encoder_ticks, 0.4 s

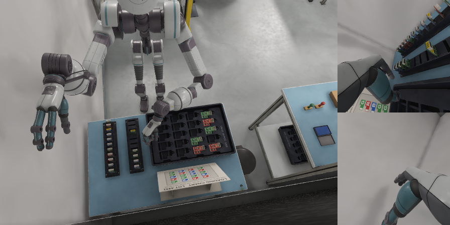R joints 107 13 -13 77 13 -71 10, 930 -234 904, 81 0 -59, 59 -1 81, 119, tips 21 -14 152, 30 130 154, 6 130 154. L joints 52 29 -44 112 20 -62 -5, 740 32 139, 50 15 -85, -59 78 -21, 26, tips 22 -26 153, 22 -90 155, 9 -54 92. Torso joints 509. Base. Camera 1155 101 1582, -40 3 -92, 5 100 2
3261,2201,1902,2927,2195,1238,2163,119,21,-14,152,30,130,154,6,130,154,2642,2380,1546,3319,2277,1342,1988,26,22,-26,153,22,-90,155,9,-54,92,509,0,0,2048

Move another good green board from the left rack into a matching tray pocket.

3261,2201,1903,2927,2196,1238,2162,119,21,-14,152,30,130,154,6,130,155,2711,2361,1457,3284,2322,1385,1837,26,22,-25,153,22,-91,155,9,-54,92,509,0,0,2048
